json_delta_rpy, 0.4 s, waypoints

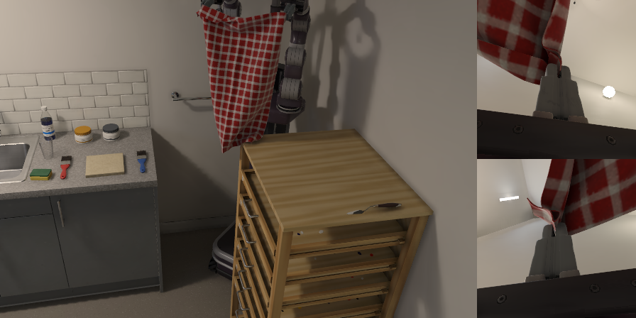R 455 -70 921, 95 23 -23, -24 97 -3, 2. L 363 263 920, 94 19 -28, -21 98 -4, 3. Camera 1979 1026 1334, -74 -43 -52, -53 85 5

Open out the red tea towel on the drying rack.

{"right": {"position": {"x": -48.2, "y": -96.0, "z": 84.9}, "rotation": {"roll": 3.9, "pitch": -10.2, "yaw": -9.5}, "grip": 0.00}, "left": {"position": {"x": -9.3, "y": -79.1, "z": 85.2}, "rotation": {"roll": 4.5, "pitch": -11.4, "yaw": -11.0}, "grip": 0.05}}
